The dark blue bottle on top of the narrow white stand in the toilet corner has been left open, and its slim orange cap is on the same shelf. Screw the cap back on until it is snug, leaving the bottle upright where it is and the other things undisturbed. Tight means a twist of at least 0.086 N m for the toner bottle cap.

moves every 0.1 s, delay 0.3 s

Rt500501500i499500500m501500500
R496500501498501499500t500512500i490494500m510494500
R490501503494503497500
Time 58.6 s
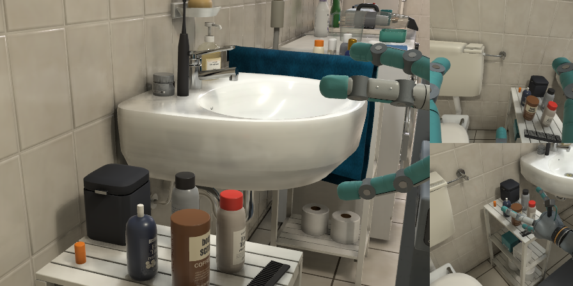C519 R535535364408505540538544582142t500418647i571541647m429541647e597457366

R481502505488506494500t500510499i491495499m509495499
R471502508481510491500t500507499i491495499m509495499
R463503510475513489500t500506500i490495500m510495500
R456503512469515488500t500505500i490494500m510494500
R453503513465517489500t500506500i489494500m511494500
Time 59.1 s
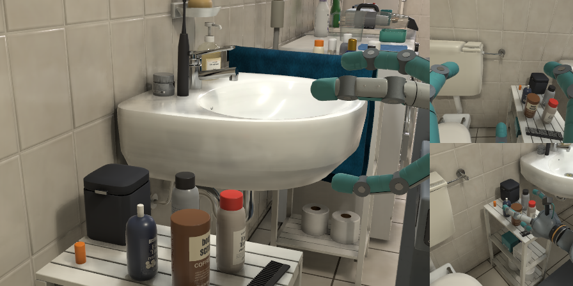C519 R532535365410511543542548577120t500432647i559534647m441534647e593455370

R453502514462518490500t500507500i490494500m510494500
R454502515461518492500t500508500i490494500m510494500
R455501515460518494500t500509500i490494500m510494500
R456499515460519496500t500509500i490494500m510494500
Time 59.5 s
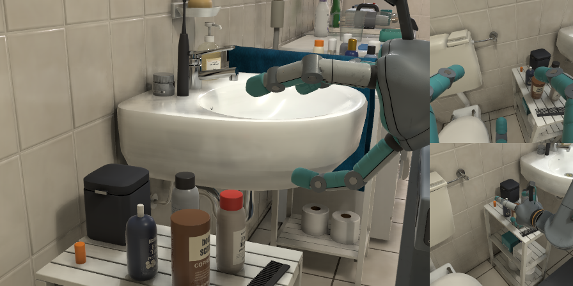C519 R519537369421536549560563550095t500439646i546527647m454527647e586449382

R456498516461520497500t500509500i490494500m510494500
R458497517462521499500t500512500i490494500m510494500
R459497518462522500500t500512500i489494500m511494500
R460498519463523502500t500512500i495498500m504497500
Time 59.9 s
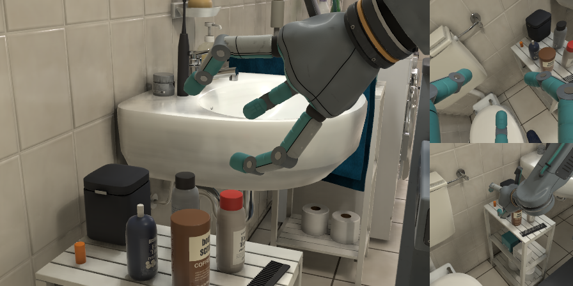C519 R505538374434561543570571507070t500451646i534520647m466520647e580445393

R460500521464524502500t500512500i495497500m505497500
R460501523465526503500t500506500i499499500m501499500
R460502526466527503500t500506498i489493496m512494496
R461504528467529504500t500505500i499499500m501499500
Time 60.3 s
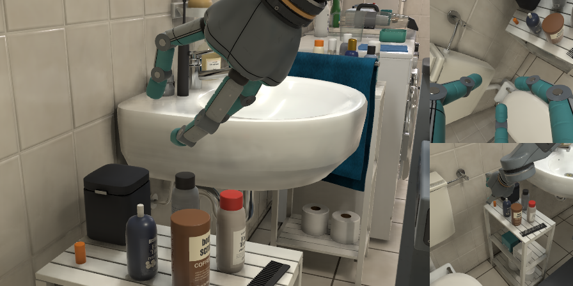C519 R493539379443577530567564462045t500466647i524514647m475514647e576444402

R462507531468530503500t500507498i492495497m508495497
R463510534470532503500t500514495i485492492m515491492
R464512537472533503500t500500501i504502501m496502501
R466515540473534502500t500495503
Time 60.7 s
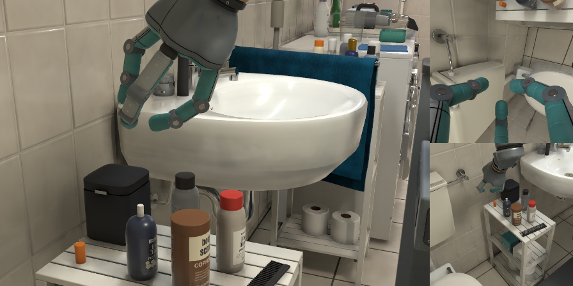C519 R480540387447583517547545424030t500474646i519511645m481511645e570445408

R468519542474535501500m489507505
R471523544475536501500
R473527544477537500500
R476529545478537499500
